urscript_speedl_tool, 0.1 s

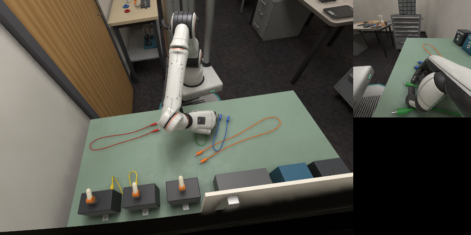R 75 746 505, 6 83 56, 99 0 -10, 0, tips 24 50 154, 25 83 157, 9 62 105, -14 57 94, -31 55 85. Base. Camera 748, -8 82 56, 100 9 0

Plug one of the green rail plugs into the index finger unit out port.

speedl(in_tool([0.000, 0.000, 0.000, 0.00, 0.00, 0.00]), a=5)
rq_move(255)
set_thumb([0.000, 0.000, 0.000])
set_index([0.002, -0.025, -0.008])
set_middle([0.000, 0.000, 0.000])
set_ring([0.000, 0.000, 0.000])
set_little([0.000, 0.000, 0.000])
set_base([0.000, 0.000, 0.00])
